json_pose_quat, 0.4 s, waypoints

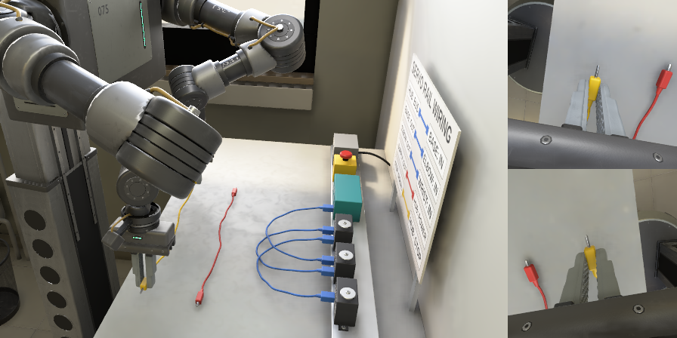R 277 -267 55, 2 -14 -99, -99 -14 0, 11. L 221 114 55, -2 13 -99, 99 15 0, 11. Base. Camera 656 -846 681, -24 84 -50, 96 28 1
{"right": {"position": [0.277, -0.267, 0.055], "rotation": [0.046, 0.753, -0.655, 0.052], "gripper": 0.011}, "left": {"position": [0.221, 0.114, 0.055], "rotation": [0.052, -0.649, -0.757, -0.044], "gripper": 0.011}, "base": [0.000, 0.000, 0.000]}

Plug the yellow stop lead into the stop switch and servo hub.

{"right": {"position": [0.278, -0.268, 0.071], "rotation": [0.046, 0.753, -0.654, 0.054], "gripper": 0.000}, "left": {"position": [0.221, 0.114, 0.071], "rotation": [0.053, -0.652, -0.755, -0.045], "gripper": 0.000}, "base": [0.001, 0.000, 0.000]}
